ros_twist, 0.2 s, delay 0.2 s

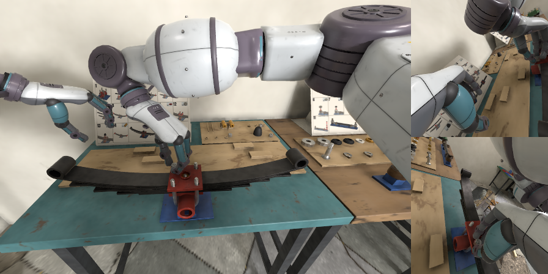R 598 54 122, 0 -1 -100, -64 -77 0, 12, tips 22 38 153, 34 71 155, 9 70 155. L 718 298 170, 17 -20 -97, -63 73 -26, 57, tips 21 -19 153, 30 -97 155, 6 -96 155. Base. Head -4 31. Camera 269 -6 398, 85 -6 -52, -7 -100 0

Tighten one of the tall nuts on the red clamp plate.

right_twist: {linear: {x: 0.000, y: 0.000, z: 0.000}, angular: {x: 0.04, y: 0.00, z: -0.57}}
right_gripper: {position: 0.000}
right_thumb: {thumb_x: 0.003, thumb_y: 0.051, thumb_z: -0.015}
right_index: {index_x: -0.006, index_y: -0.023, index_z: -0.009}
right_middle: {middle_x: -0.005, middle_y: -0.022, middle_z: -0.015}
left_twist: {linear: {x: 0.000, y: 0.000, z: 0.000}, angular: {x: 0.00, y: 0.00, z: 0.00}}
left_gripper: {position: 0.057}
left_thumb: {thumb_x: 0.000, thumb_y: 0.000, thumb_z: 0.000}
left_index: {index_x: 0.000, index_y: 0.000, index_z: 0.000}
left_middle: {middle_x: 0.000, middle_y: 0.000, middle_z: 0.000}
cmd_vel: {linear: {x: 0.000, y: 0.000}, angular: {z: 0.00}}
head: {pan: 0.00, tilt: 0.00}
